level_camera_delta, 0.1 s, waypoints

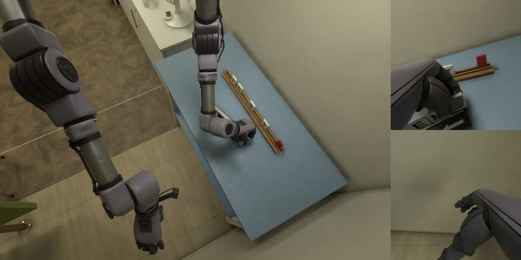R -128 729 -48, 0 100 0, 1 0 -100, 96, tips 15 -12 123, 26 105 124, 5 106 125, -16 106 122, -40 102 103. L 231 872 309, 27 94 -20, -76 8 -64, 2, tips 15 -38 124, 21 -55 125, 5 -55 125, -12 -43 56, -28 -40 51. Base. Camera 939, -1 93 38, 100 1 0

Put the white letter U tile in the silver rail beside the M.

R500500500 L494503508500500500498t504470485i499516493m500514492r500500500l500501501 B500500500
